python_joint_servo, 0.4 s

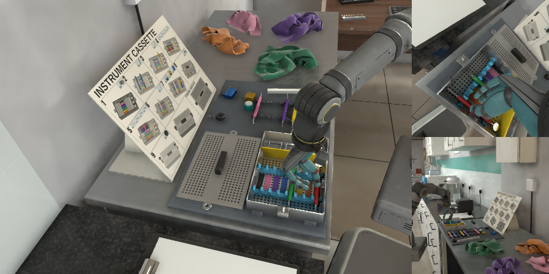R joints 7 25 66 99 -29 70 56, 310 294 55, -53 -13 -84, 83 15 -54, 13, tips 12 27 105, 18 52 105, 3 52 105. Torso joints 478. Base. Camera 189 779 642, 48 -57 -67, -82 -56 -11
arm.servo_j([0.114, 0.440, 1.157, 1.735, -0.505, 1.227, 0.975])
arm.gripper.move(0.013)
arm.move_thumb(0.012, 0.027, 0.105)
arm.move_index(0.018, 0.052, 0.105)
arm.move_middle(0.003, 0.052, 0.105)
torso.move(0.478)
base.move(0.000, 0.000, 0.000)

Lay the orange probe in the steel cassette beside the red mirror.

arm.servo_j([0.263, 0.308, 1.241, 1.803, -0.432, 1.158, 0.902])
arm.move_middle(0.003, 0.052, 0.106)
